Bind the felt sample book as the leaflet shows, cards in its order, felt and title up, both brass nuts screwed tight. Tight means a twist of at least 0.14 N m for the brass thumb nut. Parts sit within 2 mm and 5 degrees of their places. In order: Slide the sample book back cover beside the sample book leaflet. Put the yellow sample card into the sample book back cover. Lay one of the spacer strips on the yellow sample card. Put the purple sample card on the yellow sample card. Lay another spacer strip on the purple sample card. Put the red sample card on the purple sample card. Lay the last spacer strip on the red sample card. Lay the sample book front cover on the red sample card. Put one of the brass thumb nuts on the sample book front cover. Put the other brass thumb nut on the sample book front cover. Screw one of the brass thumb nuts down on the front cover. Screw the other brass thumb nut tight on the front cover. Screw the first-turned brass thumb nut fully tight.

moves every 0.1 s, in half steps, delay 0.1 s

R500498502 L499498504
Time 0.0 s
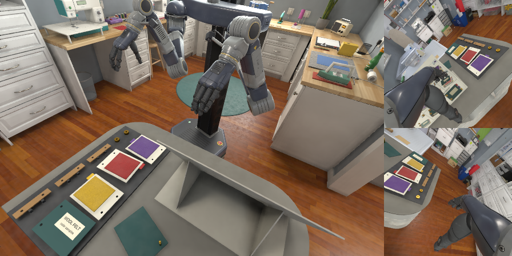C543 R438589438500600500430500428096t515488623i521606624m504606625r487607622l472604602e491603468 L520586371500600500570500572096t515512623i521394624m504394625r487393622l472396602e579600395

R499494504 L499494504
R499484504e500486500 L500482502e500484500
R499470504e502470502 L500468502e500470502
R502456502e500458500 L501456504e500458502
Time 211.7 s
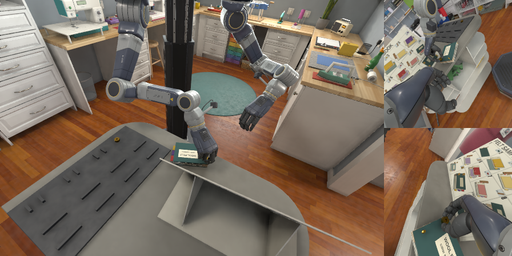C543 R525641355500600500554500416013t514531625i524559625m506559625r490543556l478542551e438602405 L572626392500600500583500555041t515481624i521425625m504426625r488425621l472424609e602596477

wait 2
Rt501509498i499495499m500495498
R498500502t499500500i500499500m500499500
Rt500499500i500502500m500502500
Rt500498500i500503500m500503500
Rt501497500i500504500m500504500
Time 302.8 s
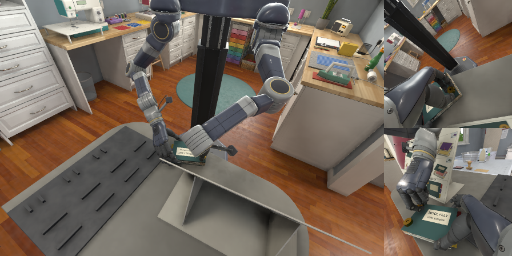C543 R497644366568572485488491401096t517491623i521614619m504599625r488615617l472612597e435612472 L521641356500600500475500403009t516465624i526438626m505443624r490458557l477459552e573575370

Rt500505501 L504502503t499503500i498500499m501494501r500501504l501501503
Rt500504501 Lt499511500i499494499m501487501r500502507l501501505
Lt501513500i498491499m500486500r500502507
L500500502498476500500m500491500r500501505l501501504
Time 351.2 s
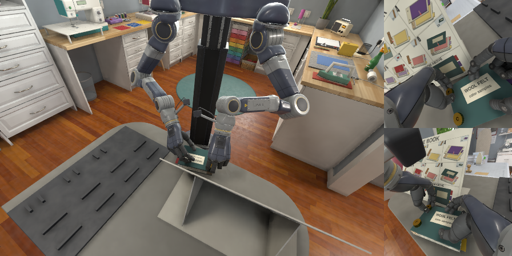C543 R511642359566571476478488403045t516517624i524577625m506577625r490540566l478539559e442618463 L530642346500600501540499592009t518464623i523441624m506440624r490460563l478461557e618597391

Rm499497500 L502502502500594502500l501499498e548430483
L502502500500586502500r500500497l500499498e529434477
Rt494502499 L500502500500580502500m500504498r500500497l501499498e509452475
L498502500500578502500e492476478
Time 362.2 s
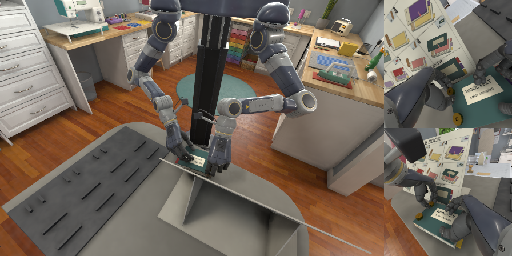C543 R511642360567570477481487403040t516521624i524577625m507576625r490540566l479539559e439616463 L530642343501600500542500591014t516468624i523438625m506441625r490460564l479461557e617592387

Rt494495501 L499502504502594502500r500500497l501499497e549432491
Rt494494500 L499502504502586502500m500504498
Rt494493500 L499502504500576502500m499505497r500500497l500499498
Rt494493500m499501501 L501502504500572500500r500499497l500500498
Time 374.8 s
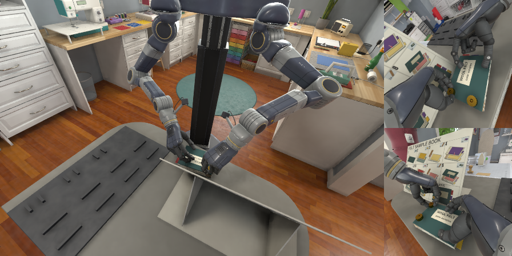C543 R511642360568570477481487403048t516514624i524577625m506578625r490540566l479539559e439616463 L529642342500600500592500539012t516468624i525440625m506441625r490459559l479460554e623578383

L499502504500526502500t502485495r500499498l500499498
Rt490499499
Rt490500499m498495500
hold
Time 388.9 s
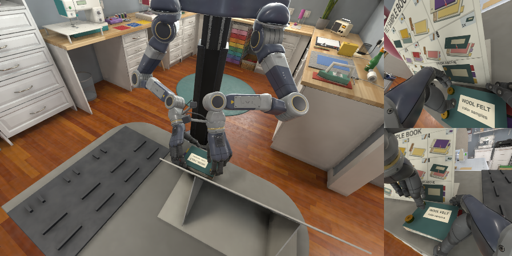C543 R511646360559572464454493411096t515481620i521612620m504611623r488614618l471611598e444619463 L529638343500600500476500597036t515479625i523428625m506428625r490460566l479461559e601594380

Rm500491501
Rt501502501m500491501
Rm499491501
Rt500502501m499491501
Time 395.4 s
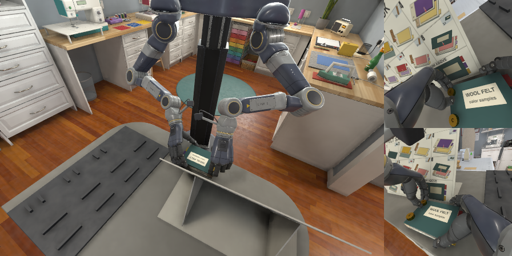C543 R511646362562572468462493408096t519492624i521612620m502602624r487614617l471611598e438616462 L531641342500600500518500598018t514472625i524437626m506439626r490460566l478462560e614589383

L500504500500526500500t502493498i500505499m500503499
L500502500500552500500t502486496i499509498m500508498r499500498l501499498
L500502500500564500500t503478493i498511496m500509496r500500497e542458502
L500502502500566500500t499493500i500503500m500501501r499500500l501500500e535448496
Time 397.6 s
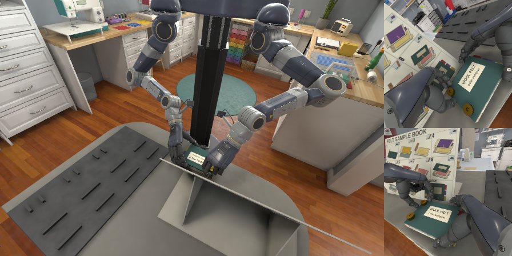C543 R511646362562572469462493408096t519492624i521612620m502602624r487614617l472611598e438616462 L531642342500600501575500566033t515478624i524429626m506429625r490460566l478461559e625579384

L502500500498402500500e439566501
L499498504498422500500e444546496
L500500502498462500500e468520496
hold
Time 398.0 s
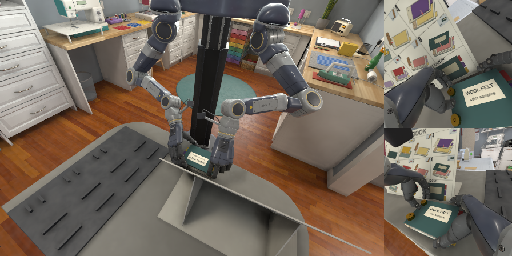C543 R511646362562572469462493408096t519491624i521612620m502602624r487614617l472611598e438616462 L531641342499600500522500598034t514478624i524429626m506429625r490460566l478461559e615593386

hold
L502500502t500498500i500502500m500501500
Lt500490500i500511500m500509500
L500500500t500487500i500513500m500512500
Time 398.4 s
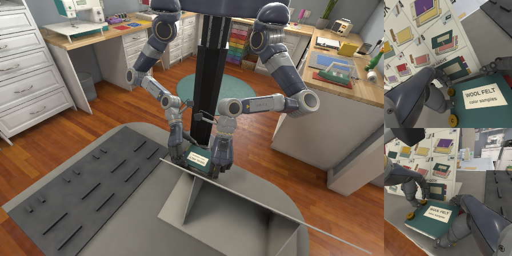C543 R511646362562572469462493408096t519492624i521612620m502602624r487614617l471611598e438616462 L531642342499600500517500598033t515478624i524430626m506429625r490460566l478461559e614593386

Lt500496499i500502499m500501499
L500500498500506500500t501486497i499505498m500505498r500499499l501500499
L500500500500532500500t500493499i500504499m500504500r500499500l501500500
L500500500500558500500t500496500m500504501
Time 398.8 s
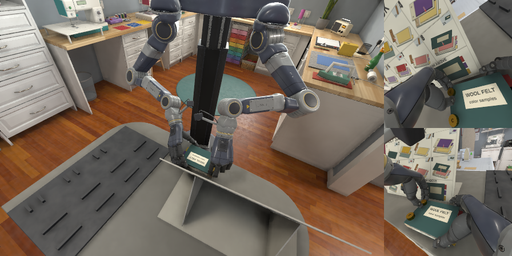C543 R511646362562572469462493408096t519492624i521612620m502602624r487614617l471611598e438616462 L531642342500600500519500598020t515472624i524437625m507436625r490460566l478461559e614593386

L500500500500572500500t499494500m500502501e547454499
L500502502500576500500t499489497i499506498m500503498e540440491
L500502502500576500500t500479493i498510496m499508496r500500497l501500498e529436487
L498502502500570502500t497493498i499504499m500502499r499500500l501500500e517444485
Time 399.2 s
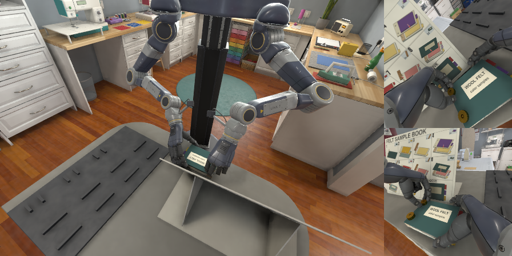C543 R511646362562572468461493408096t520492624i521612620m502602624r487614617l471611598e438616462 L531641342501600501568499573016t519470625i525437626m506441625r490460566l478461559e624580385

L498500502498544502500t497483495i498509498m500506498r499500498l501500499e508468489
L500500502t498474491i498514496m500510496r500500497l501499498e503490496
L500500502500504502500t498470489i497516495m500512495
Lr500500497l501499498
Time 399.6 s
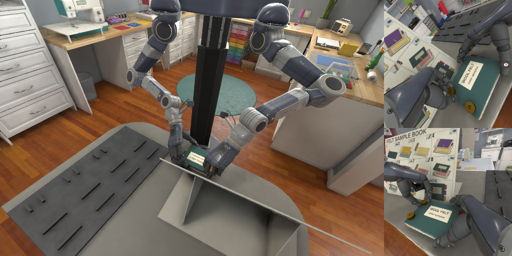C543 R511646362562572468462493408096t519492624i521612620m502601624r487614618l471611598e438616462 L531641341500600500585500553016t520471625i524437626m506441625r490460564l478461558e625576383

Lr500500497l501499498
Lt498471489i497515495m499511495
Lt497479493i498510497m499505497r499500500l501500500
L499498504500496500500t496495497i499499498m500495499r499500503l501501503
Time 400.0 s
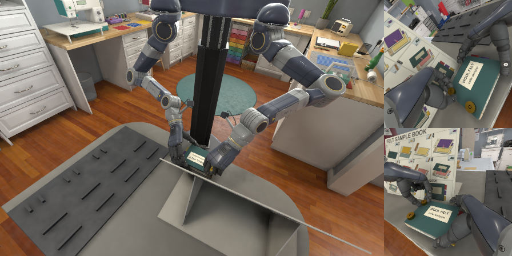C543 R511646362562572468462493408096t519492624i521612620m502601624r487614618l471611598e438616462 L531641341499600500585500553016t520470625i524437626m506442625r490460561l478460555e625576383

L499498504500476498500t495506499i500492499m501488500r500500505l501501504
L499498504500452498500t495508500m501488501l501501504
L500496502500434500500
L502496500498422500500t499504500
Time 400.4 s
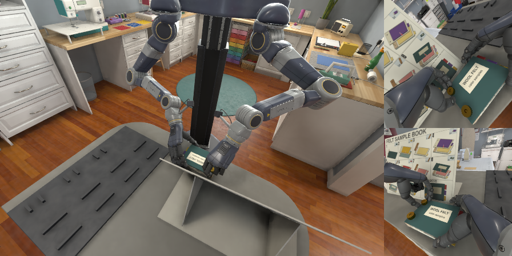C543 R511646362562572468462493408096t520492624i521612620m502601624r487614618l472611598e438616462 L531641342500600501564499577032t515476625i524430625m506430625r491460565l478461560e623582385

Rm500491501 L502498500498418500500i500499500e453554501
L500498502498424500500e446542494
L500498502500452500500e463524493
hold
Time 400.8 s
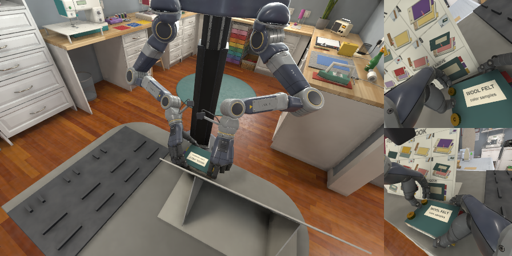C543 R511646362562572469462493408096t520492624i521612620m502601624r487614618l471611598e438616462 L531641342499600500519500598034t515478624i524429625m506429625r491460566l478461560e614592385

hold
hold
L500500500t500492500i500508500m500509500
L496502499t500488500i500512500m500512500
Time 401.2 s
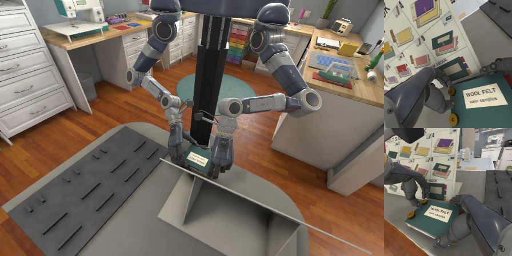C543 R511646362562572469462493408096t519493624i521612620m501601624r487614618l471611598e438616462 L531641342499600500518500598031t515476624i524430625m506431626r491460566l478461560e614592385

Lt500489500i500512500
L498500502498504500500t501492498i499503499m500504498l501500499
L500502500498530500500t501497500i499504500m500502500l501500500
L500502500500560500500t501492498i499506499m500504499e544468504
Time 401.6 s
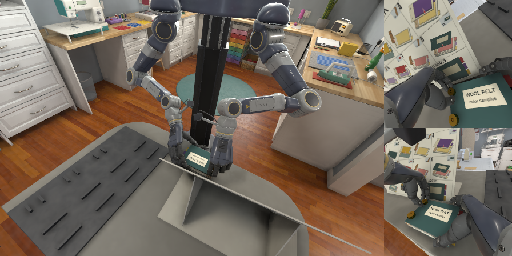C543 R511646362562572468461493408096t520493624i521612620m501602624r486614618l471611598e438616462 L531641341500600500527500596017t515471625i524437626m506440625r491460565l478461560e615591385

L500500502500572500500t502479494i498513497m499509497r499499498l501499498e547452501
L499502504500574500500t499494499i500504499m500500501r499500501l501500500e538444495
L497502506502574500500t499484495i499511496m500505497r500500499l501500499
L497502506502570500500t498495500i500505499m501499501r500500502l501500501
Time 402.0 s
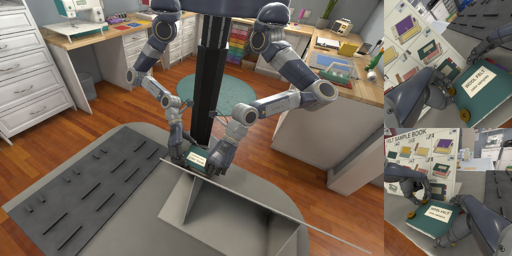C543 R511646362562572468461493408096t519492624i521612620m501602624r486614618l472611598e438616462 L531641341500600500573500569016t518471625i524437627m506443625r490460565l478461559e624579383

L497502506500544502500t498488497i499509498m500503499r500499500l501500500
L499502506500518502500t499477492i498515495m499508496r500499498l501500498
Lt497494499i500505499m500498500r500500501l501500500
Lt498488497i499509497m500502499r499500500l501500500
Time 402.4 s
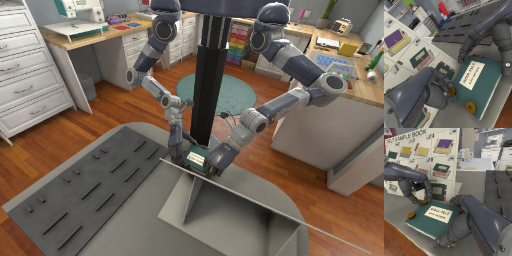C543 R511646362562572468461493408096t519492624i521612620m501602624r486614618l472611598e438616462 L531641341499600500585501553015t518470625i524436627m506444625r491460564l478461558e625575383

Lt499483495i498512496m500504498r499500499l501500499
L497500504t498488496i498508497m500501499r500500499
L497500504500496498500t498498498i499500498m500492500r500500501l501500500
L499500504500476498500t498506499i499494499m501486501l501500501
L499498504500454500500t498507499i499493499m501486501
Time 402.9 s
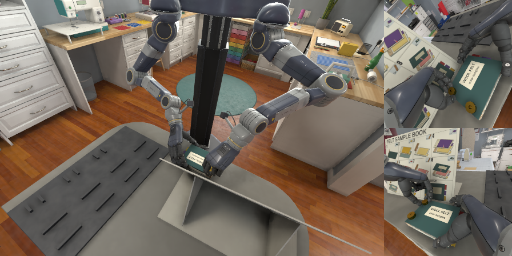C543 R511646362562572468462493408096t519492624i521612620m501602624r487614618l472611598e438616462 L531642341500600500583500555018t516470624i524435626m506440624r490460565l478461559e624576383

L500498502500436500500t500507500
Rm500491500 L502498502500424500500e470554507
L502498502498418500500l501500500e457552500
L502498500498420500500e446546494
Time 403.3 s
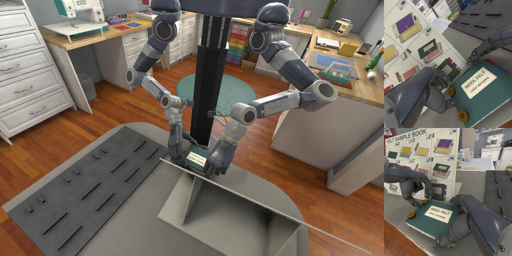C543 R511646362562572469462493408096t520491624i521612620m501602624r487614617l471611598e438616462 L531641341500600501547500588034t515477624i524429625m507429625r490460565l478461559e619587384

L502498502498448500500
hold
L502498500500496498500
hold
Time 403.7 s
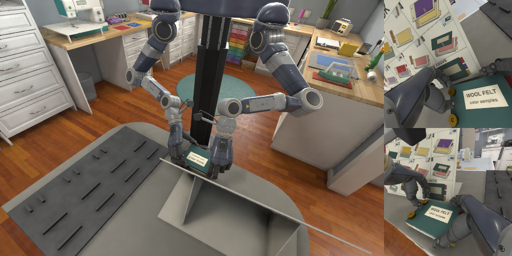C543 R511646362562572469462493408096t520491624i521612620m501602624r486614617l472611598e438616462 L531641341499600500518501598034t515478624i524429625m507429625r490460566l478461559e614590384

hold
L498502502t500497500i500502500m500503500
L496502501t500489500i500511500m500511500
Lt500489500m500511500
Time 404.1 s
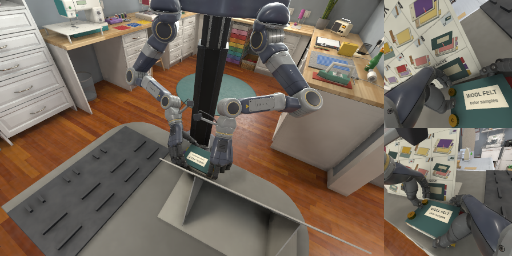C543 R511646362562572469462493408096t520491624i521612620m501602624r486614617l472611598e438616462 L531642341500600500517500598031t515476624i524430625m507430625r490460566l478461559e613590383

L500500502500504500500t500493500i500508500m500507500
L500500500500526500500t501491498i499503499m499503499r500500499
L500500500500548500500t500497500i500504500m500502500r500500501e538474505
L500500500500558500500t500494500e542464504
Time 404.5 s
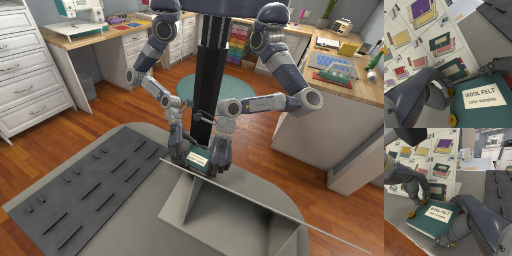C543 R511646362562572469462493408096t521492624i521612620m501602624r486614617l472611598e438616462 L530642341500600501530500595018t516471625i523437625m506440625r490460566l478461559e617588384

L500500500500562500500e536458501
L500502502500562502500t499486496i499507498m500505498r500500499e531452496
L500502502500562502500t499473490i497514495m499511495r500500497l501500497
L499502504500562500500t496488497i499507498m500502499r500500499l501500500
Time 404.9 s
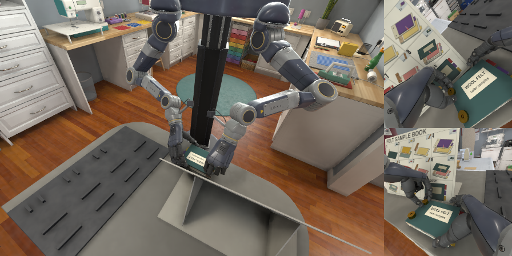C543 R511646362562572469462493408096t521492624i521612620m501602624r486614617l472611598e438616462 L530641341500600500568500573016t521471626i524438626m506441625r490460566l478461559e623577383

L499500504500556500500t496479493i498512496m500506497r500499498l501500498
L499500504500536502500t496470489i498517494m500510495r500500497l501499497
Lt496469488m500511495l501499497
Lt496469488r499500497
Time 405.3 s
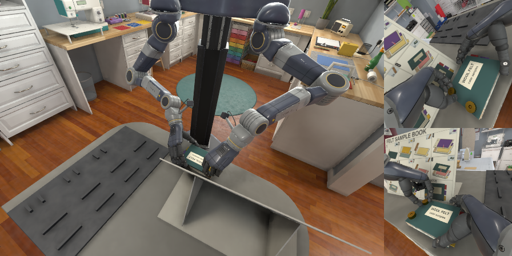C543 R511646362562572469462493408096t521491624i521612620m501602624r486614617l471611598e438616462 L530641341499600500588500547016t522470625i524437626m506442624r491460562l478460556e624572381

Lr499500497l500499498
Lt496470489m500510495
L497500504t495479492i498511496m500504497r500499500l501500500
Lt494495498i499500499m500494500r500500504l502501503
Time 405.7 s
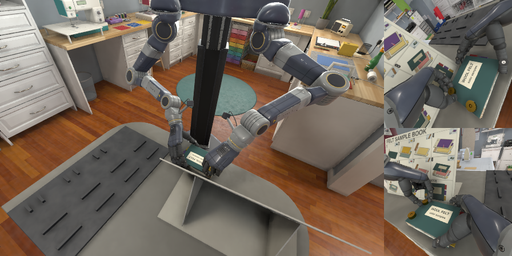C543 R511646362562572469462493408096t521491624i521612620m501602624r486614617l471611598e438616462 L530641341499600500588500547016t522470625i525437626m506442624r490460560l477459554e624572381

Lt493507499i499492499m500487501r500500505l501501504
Lt494509499i499492499m501487501r500500505l501501504
Lt496508500
hold
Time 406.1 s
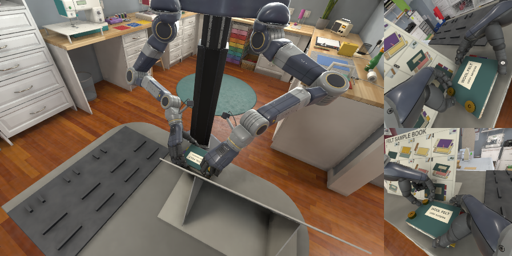C543 R511646362562572469462493408096t521491624i521612620m501602624r486614617l471611598e438616462 L530642341499600500588500547032t516476624i524430625m506430625r490460565l478461559e624573381

Lm500499500
hold
L500496502
L500494502
L502490502
L502484502
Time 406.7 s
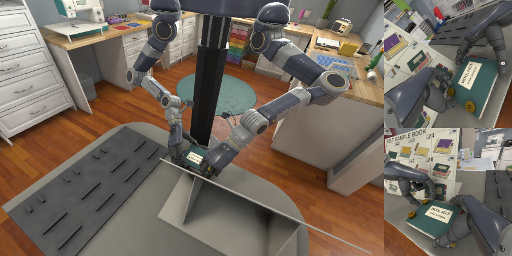C543 R511646362562572469462493408096t521491624i521612620m501602624r486614617l472611598e438616462 L530641341499600500588500547035t515479624i524428625m507428625r491460566l478461559e624572381

L502480502
L500480502500496500500
L500488500500478498500
L500496502500456498500
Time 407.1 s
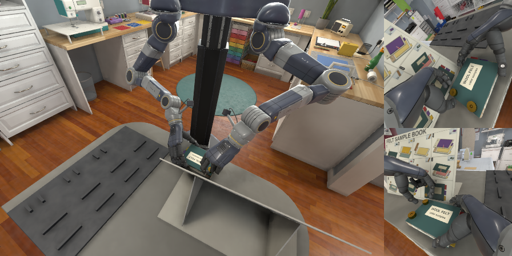C543 R511646362562572469462493408096t521491624i521612620m501602624r486614617l472611598e438616462 L530637341500600500587500550035t515479624i524428625m507428625r491460566l478461559e624571381

L499498504500438500500
L500498502498428500500e480540500
L500498500498422500500e464546495
L500498500500418500500e449546488
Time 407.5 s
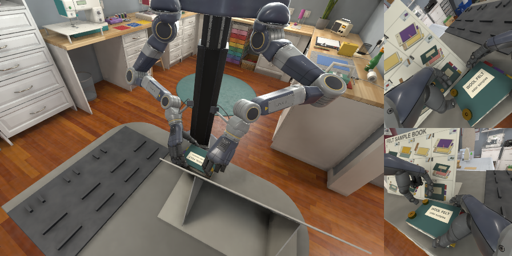C543 R511646362562572469462493408096t521491624i521612620m501602624r486614617l472611598e438616462 L530637341500600501561500579036t515479624i524428625m507428625r491460566l478461559e622576381

L500500502500416500500e436542484
L499500504500420500500e430534483
L507500516500444498500
L515500527500468498500
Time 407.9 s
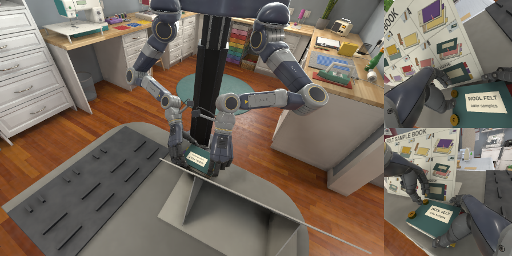C543 R511646362562572469462493408096t521491624i521612620m501602624r486614617l472611598e438616462 L530637342499600500499500600035t515479624i524428625m507428625r491460566l478461559e608586378

L525500541500474498500
L531502551500472498500
L527506550500474498500e500520510
L520512543500478500500e498518510
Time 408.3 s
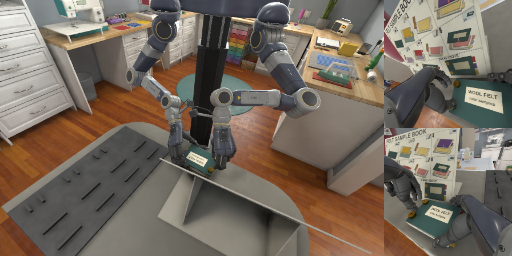C543 R511646362562572469462493408096t521491624i521612620m501602624r486614617l471611598e438616462 L535637351499600500478500598035t515479624i524428625m507428625r491460566l478461559e608590381

L512518525
L506520509
L502514502500500498500
hold
